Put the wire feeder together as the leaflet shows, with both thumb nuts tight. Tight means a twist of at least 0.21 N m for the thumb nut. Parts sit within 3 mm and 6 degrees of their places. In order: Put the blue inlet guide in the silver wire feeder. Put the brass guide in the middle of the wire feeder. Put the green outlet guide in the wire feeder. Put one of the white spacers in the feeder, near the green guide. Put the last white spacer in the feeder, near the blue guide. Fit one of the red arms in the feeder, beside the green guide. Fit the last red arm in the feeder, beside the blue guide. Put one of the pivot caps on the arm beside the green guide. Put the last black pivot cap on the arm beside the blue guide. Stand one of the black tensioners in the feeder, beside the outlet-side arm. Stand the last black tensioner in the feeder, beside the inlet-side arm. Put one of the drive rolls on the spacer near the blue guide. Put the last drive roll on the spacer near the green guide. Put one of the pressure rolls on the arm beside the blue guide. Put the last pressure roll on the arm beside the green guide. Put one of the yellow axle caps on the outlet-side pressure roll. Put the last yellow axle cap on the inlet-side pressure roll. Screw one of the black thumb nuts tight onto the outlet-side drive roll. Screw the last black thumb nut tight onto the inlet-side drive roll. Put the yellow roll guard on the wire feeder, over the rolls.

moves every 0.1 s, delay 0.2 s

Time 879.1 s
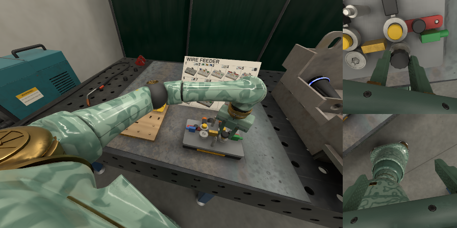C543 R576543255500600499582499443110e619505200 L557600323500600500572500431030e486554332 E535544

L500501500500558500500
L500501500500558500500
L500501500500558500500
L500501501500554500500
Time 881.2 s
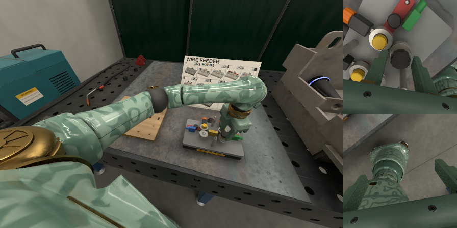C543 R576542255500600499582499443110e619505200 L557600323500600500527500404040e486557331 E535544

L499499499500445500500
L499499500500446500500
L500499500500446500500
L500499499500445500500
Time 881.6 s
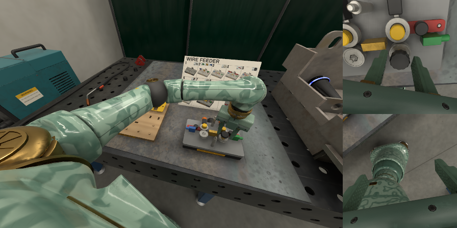C543 R576542255500600499582499443110e619505200 L557600323500600500590500456040e485551333 E535544

L500499499500445500500
L500499500500446500500
L499499500500446500500
L499499499500445500500
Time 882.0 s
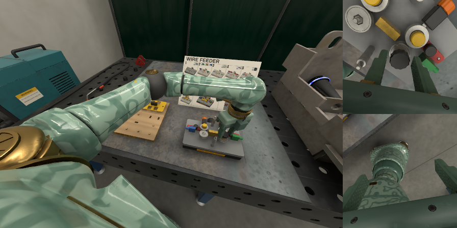C543 R576542255500600499582499443110e619505200 L557600323500600500593500537040e485545334 E535544

L500499500500445500500
L500499500500446500500
L500499499500446500500
L500499499500449500494
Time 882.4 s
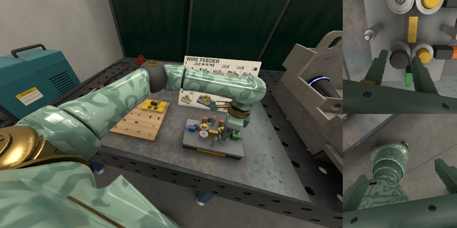C543 R576542255500600499582499443110e619505200 L557600323500600500535500594040e486538334 E535544

L499500499500469500500
L499500500500490499494
hold
L500499500500500500494
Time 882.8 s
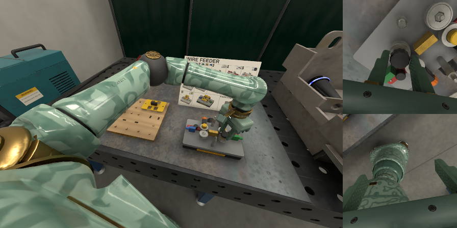C543 R576542255500600499582499443110e619505200 L557600323500600500468500595034e486533334 E535544

hold
L500499500500504500500
L500499500500523500500
L500499500500543500500
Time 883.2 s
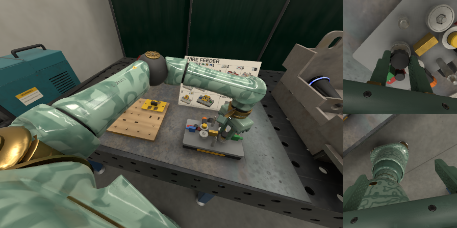C543 R576542255500600499582499443110e619505200 L557600323500600500467500594030e486533334 E535544

L500499500500551500500
L500499500500553500500
L500499500500553500500
L500499500500553500500
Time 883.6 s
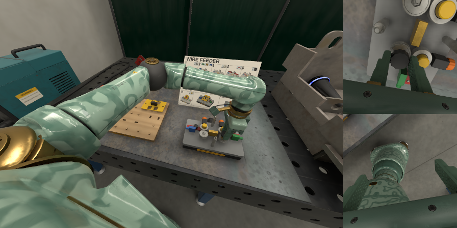C543 R576542255500600499582499443110e619505200 L557600323500600500520500598030e485537334 E535544

L500499500500553500500
L500499500500553500500
L500499500500553500500
L500499500500553500500
